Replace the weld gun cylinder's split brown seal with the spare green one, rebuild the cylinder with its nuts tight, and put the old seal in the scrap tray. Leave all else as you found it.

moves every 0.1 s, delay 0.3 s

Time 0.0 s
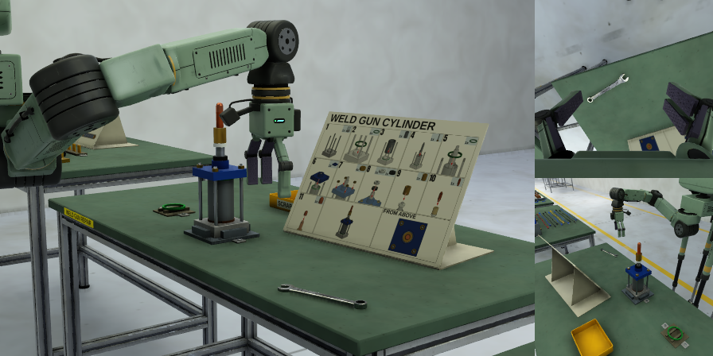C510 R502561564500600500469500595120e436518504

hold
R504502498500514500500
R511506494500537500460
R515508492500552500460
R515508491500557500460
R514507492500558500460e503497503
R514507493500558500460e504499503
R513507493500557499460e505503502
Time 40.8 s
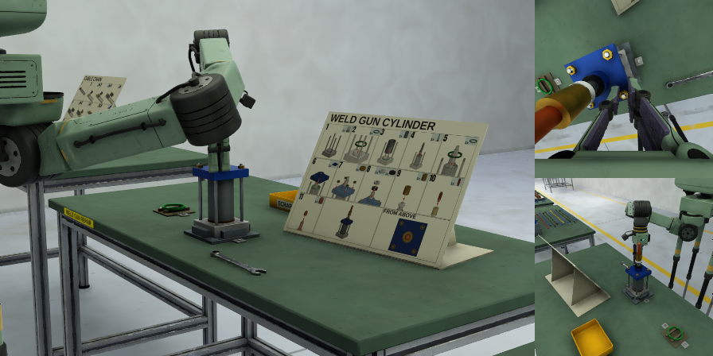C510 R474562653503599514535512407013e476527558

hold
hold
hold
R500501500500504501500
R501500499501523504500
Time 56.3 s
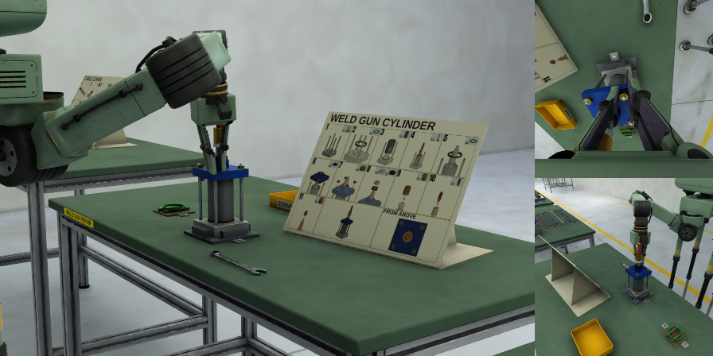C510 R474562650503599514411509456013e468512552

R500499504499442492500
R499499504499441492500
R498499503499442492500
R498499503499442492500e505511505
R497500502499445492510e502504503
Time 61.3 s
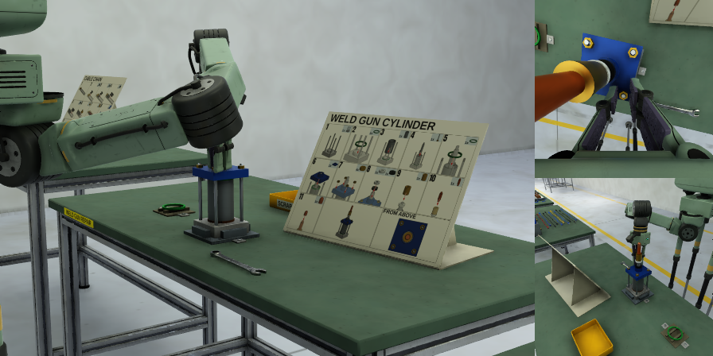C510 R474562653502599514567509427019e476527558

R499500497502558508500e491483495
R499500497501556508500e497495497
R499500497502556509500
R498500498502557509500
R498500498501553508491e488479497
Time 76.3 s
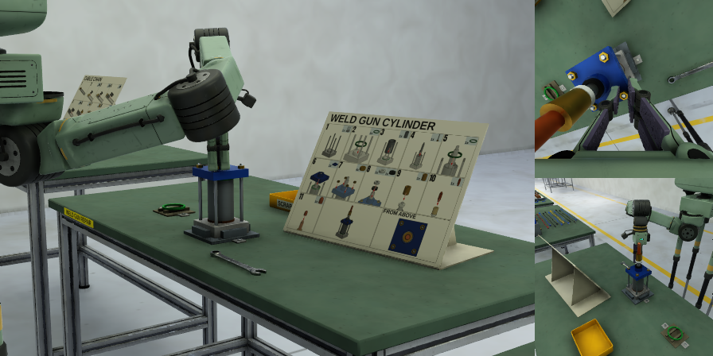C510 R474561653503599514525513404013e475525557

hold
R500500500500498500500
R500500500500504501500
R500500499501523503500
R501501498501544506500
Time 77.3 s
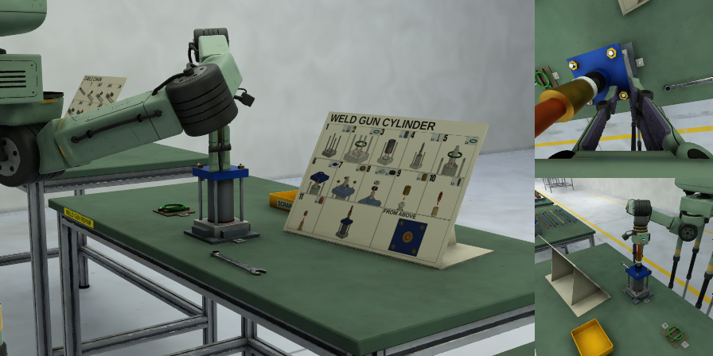C510 R474561653503599515522514403019e474522556

R499500498501557508500e498497498
R498501499502556509500
R498501498502553508500
R498500498501534505500
R500500500500512502500
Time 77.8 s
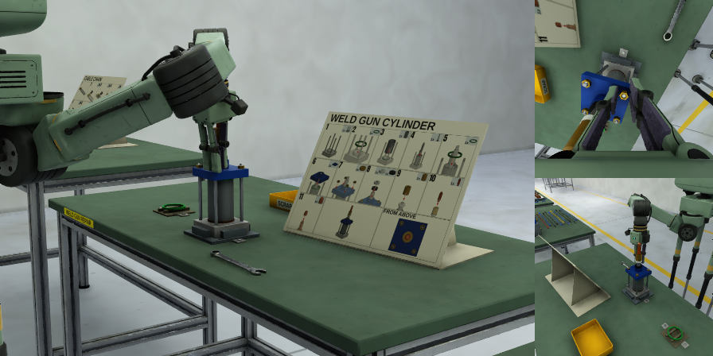C510 R474561651503599514427512432019e470515553

hold
R500500500500500500500
hold
R500500500500500500491
hold
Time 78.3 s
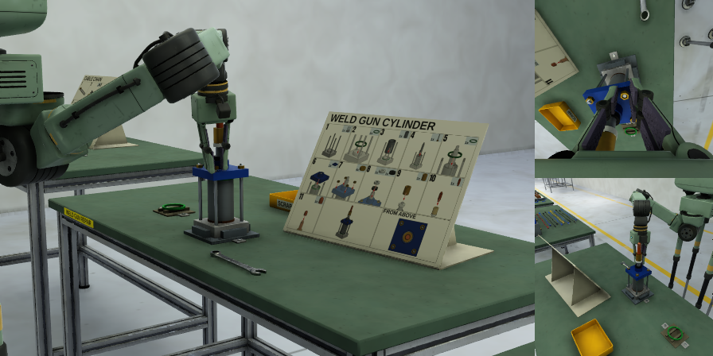C510 R474561651502599514406507467019e467509552

hold
hold
hold
hold
R501499500500496499497
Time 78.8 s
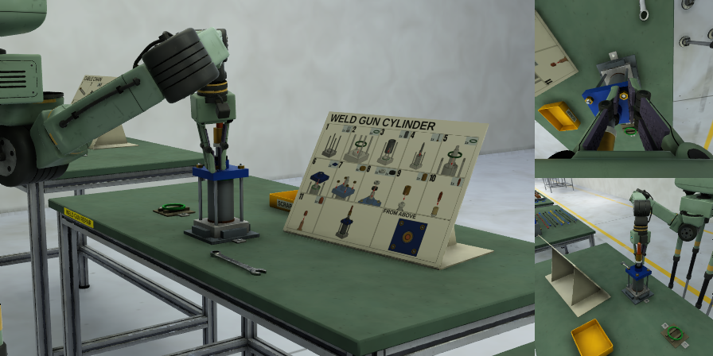C510 R473561651502599514406507467013e467509552

R502499501500477496497
R502499501499456493506e512521503
R502499502499445492500
R502499503499443492500
R501499503499444491500
R501499503499443491500
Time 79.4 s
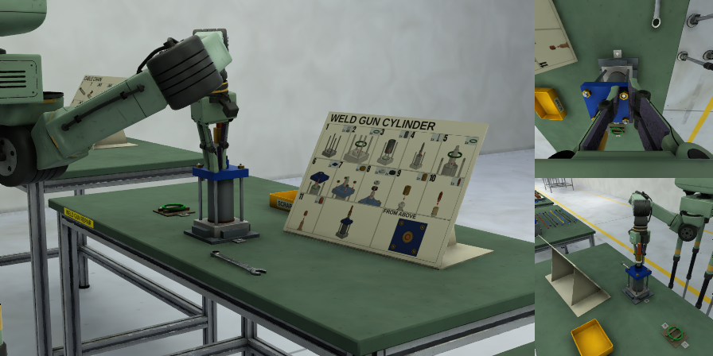C510 R474561651503599514422511439013e469513553

R500500503499443492500e510523508
R499500503499443492500
R499500502499443492500e505512505
R498500502499448492510e501501502
R499500501499466495506
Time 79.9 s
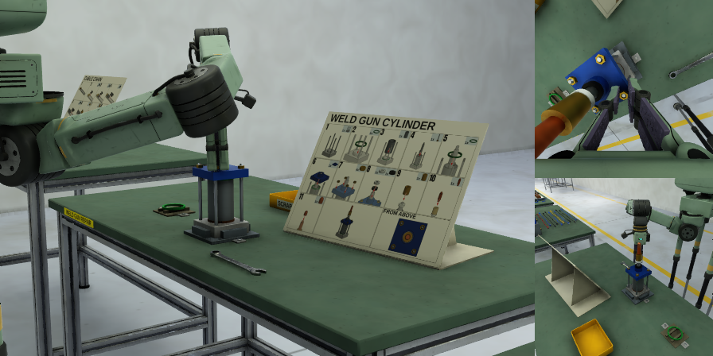C510 R474561652503599514514514402013e475524557

R500500500499486498500
R500500500
R500500500500504500500
R500500499501523503500
R501501498502544507500
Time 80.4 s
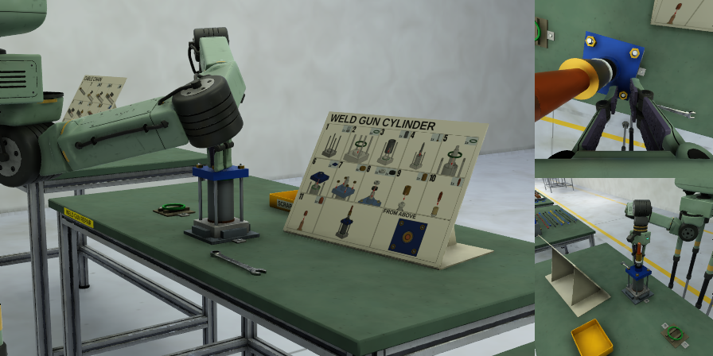C510 R474561653503599514576507436019e476527558

R501500497502554508500
R501500497502557508500
R501500498502557508500
R500501497502558509500e491484494
R499500497502556509500e497496498
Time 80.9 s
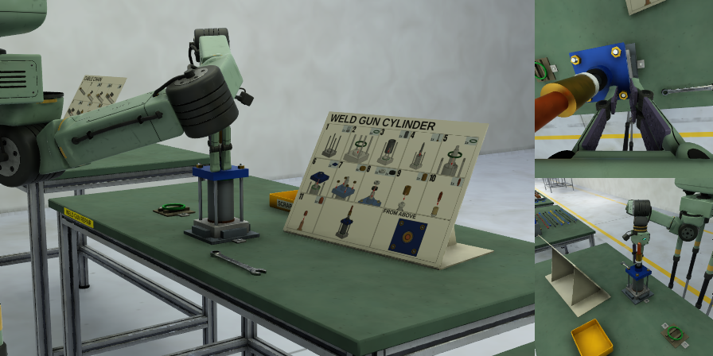C510 R474561653503599515533513407019e474522556

R499500497502557509500
R498500498501557508500e490482495
R497500498501553508491
R498500499501533505500
R500500500
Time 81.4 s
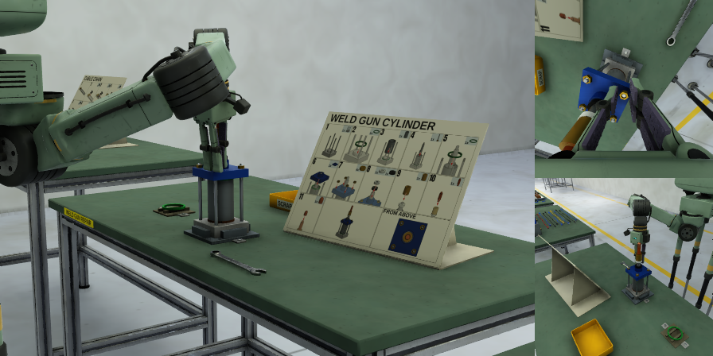C510 R474561651503599515435513425019e470514553

R501500500500502500500
R501500500500500500500
hold
R501500500500496500497
R502500501499477497497
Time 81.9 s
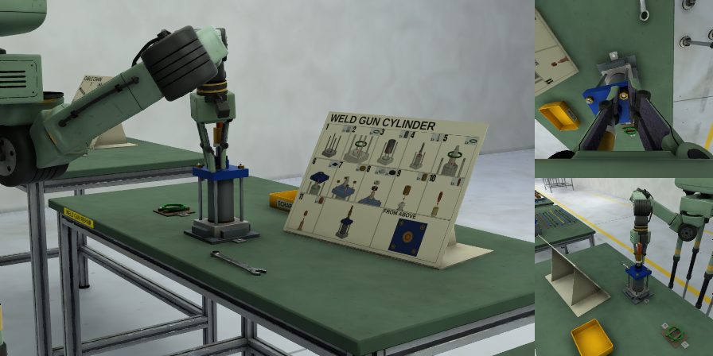C510 R473561651503599514406508467013e466508552

R502500502499456493497
R502500502499446491506e514525505
R502500503499444491500
R501500503499442492500
R501500503499444492500
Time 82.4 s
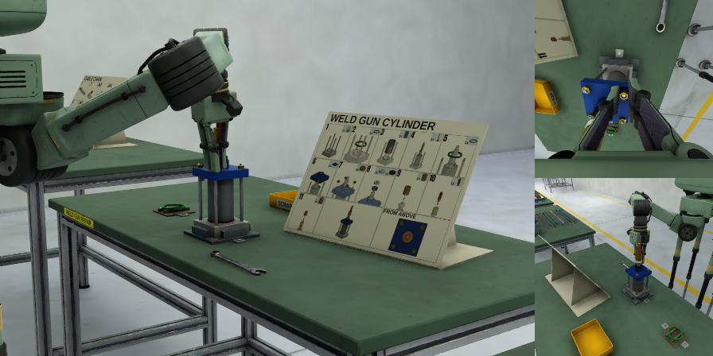C510 R474561651503599514428512432013e469512553

R500500503499444492500
R499500503498443491500e510522509
R498500503498442491500e508518508
R498500502499446492510e501502502
R499500501499466496506
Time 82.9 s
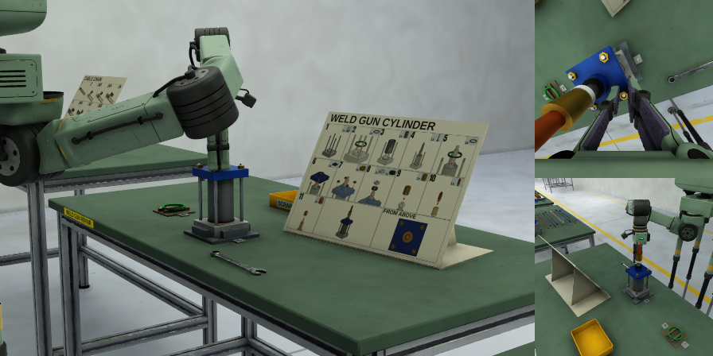C510 R474561653503599514524513404013e475524556

R500500500500488499500
R500500500500498500500
R500500500500504500500
R500500499501523503500
R501500498501544507500
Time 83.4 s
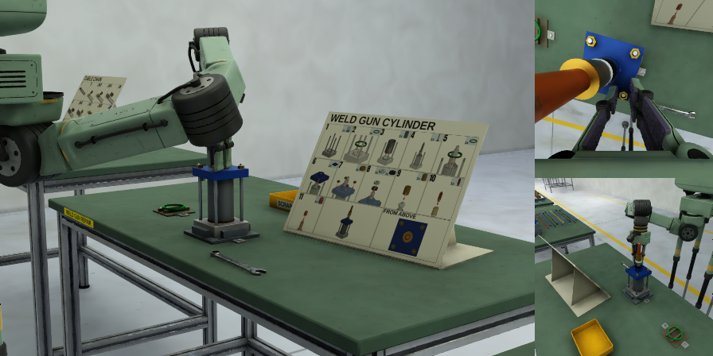C510 R474561653503599515576507436019e476527558

R502500497502555508500
R501500497502557508500
R500501497502557508500
R500501497501557509500e493488495
R499500497502557509500e497496497
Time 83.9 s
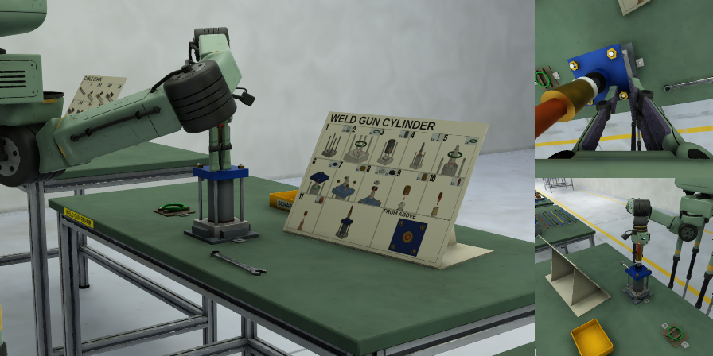C510 R474561653503599515523513404019e474521556

R499500498502557508500e499501497
R498500498502556508500e498498498
R498501499501553508500
R499500499501534505500
R499500499500513502500
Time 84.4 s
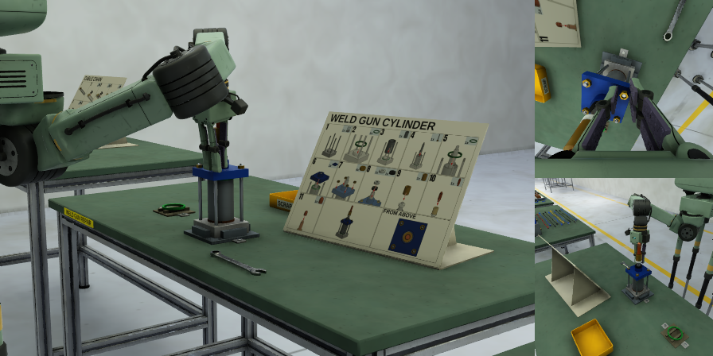C510 R474561651503599515427512433019e470515553

hold
hold
R500500500500500500491
hold
hold
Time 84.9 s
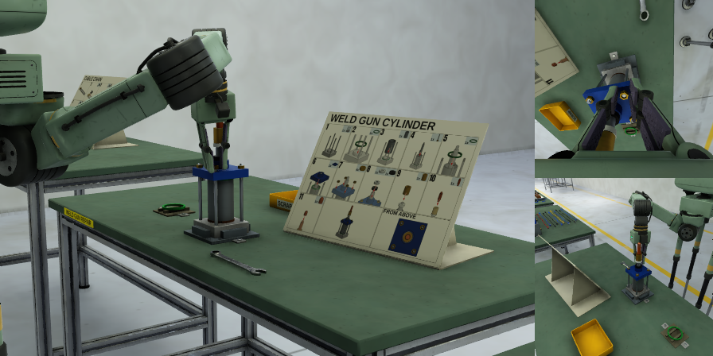C510 R473561651503599514406507467019e468512552

hold
R501500500500496499500
R502500501500477497497e507514502
R502499502499456494497
R502499502499445492506
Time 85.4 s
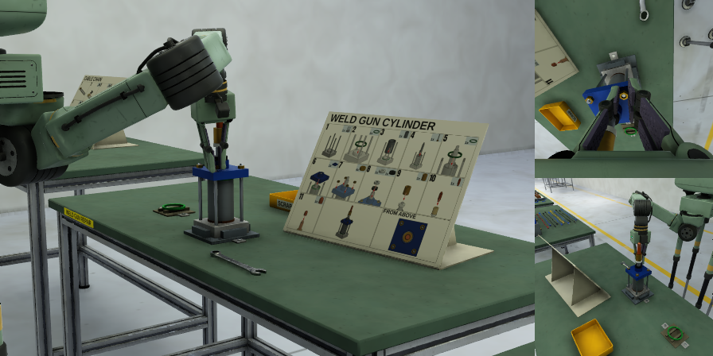C510 R473561651503599514406507467013e468512552

R502499503499443491500
R501499503499443491500e511523508
R501500503499444491500
R500500503499444492500
R499500503499444492500e503505504
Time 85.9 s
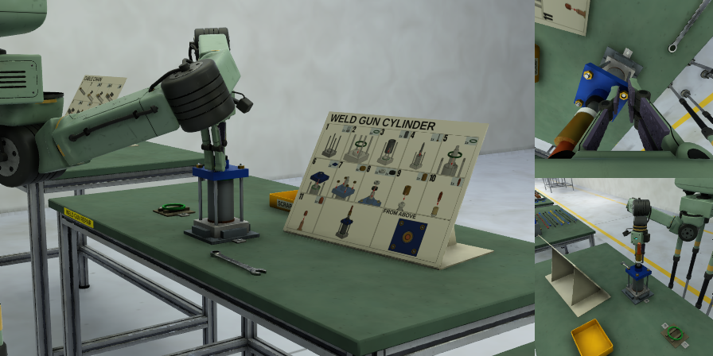C510 R474561652502599514463514408013e473521555

R499499502498444492500
R498499502499446492500e501501502
R499498501499465495500e498494499
R499498500500487498500e496489497
hold
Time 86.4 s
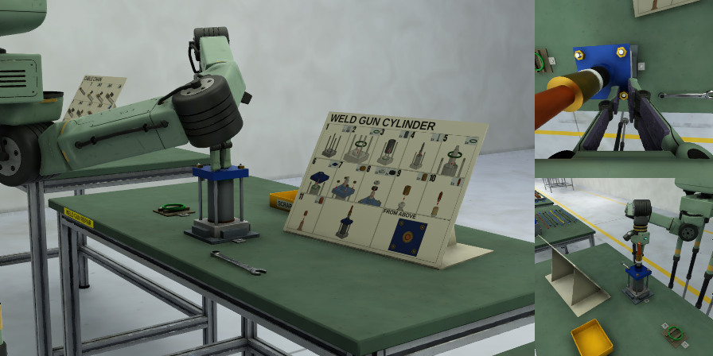C510 R474560653503599514561509422013e476527558

hold
hold
R500494498
R498489495500502500500
R493491485499506501500
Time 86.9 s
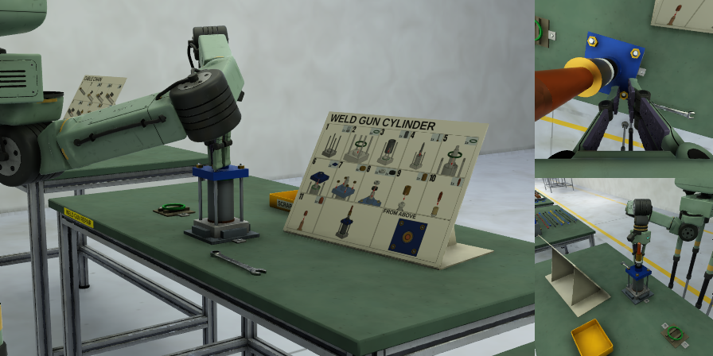C510 R474560653503599515576507436013e476525558

R488498477499510501500
R487509476499512501500
R487521480498513501500
R487536486498519502500
R486547490498526502500
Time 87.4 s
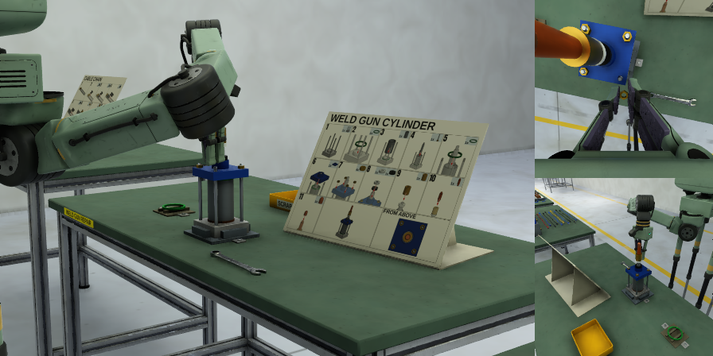C510 R470557647504599514569507428013e473523553

R484551492498537502500
R482551492498545502500
R483553492498545501500
R487552494499537501500e505504508
R492540496499523500500
